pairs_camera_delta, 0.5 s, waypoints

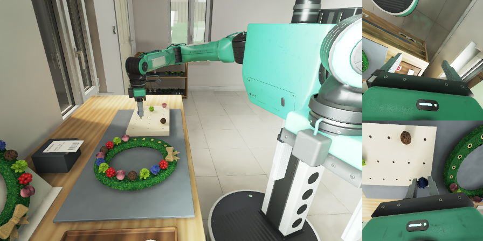R -184 -38 935, 0 90 43, 27 42 -87, 28. L 191 114 304, 0 90 43, 35 40 -85, 110. Base. Camera 485, 1 -90 -43

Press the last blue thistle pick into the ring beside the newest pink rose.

R: position x=-8 y=+43 z=-82 rotation rx=-0.2 ry=-0.1 rz=+0.1 grip=-28 | L: position x=+0 y=+0 z=+0 rotation rx=+0.1 ry=+0.0 rz=+0.0 | base forward=+0 left=+0 turn_left=+0.0
